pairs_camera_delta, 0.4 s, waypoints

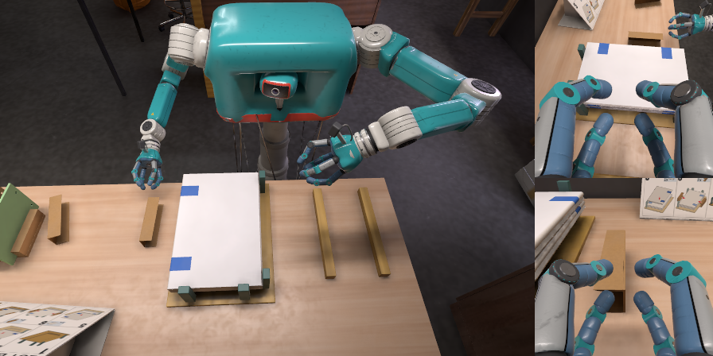R -411 22 1027, 5 92 -40, -72 31 62, 32, tips 0 -22 123, 22 0 123, 0 23 123, -22 0 123. L 92 -19 701, -84 39 39, -47 -88 -13, 34, tips 0 24 123, 24 0 123, 0 -24 123, -24 0 123. Base. Camera 955, 2 -57 -82

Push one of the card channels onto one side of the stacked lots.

R: position x=-1 y=+30 z=+26 rotation rx=+0.0 ry=+0.3 rz=+0.4 grip=-1 index index_x=+0 index_y=+0 index_z=+0 middle middle_x=+0 middle_y=+0 middle_z=+0 ring ring_x=-1 ring_y=+0 ring_z=+0 | L: position x=+0 y=+0 z=+0 grip=+1 thumb thumb_x=+0 thumb_y=+0 thumb_z=+0 index index_x=+0 index_y=+0 index_z=+0 middle middle_x=+0 middle_y=-1 middle_z=+0 ring ring_x=-1 ring_y=+0 ring_z=+0 | base forward=+0 left=+0 turn_left=+0.0
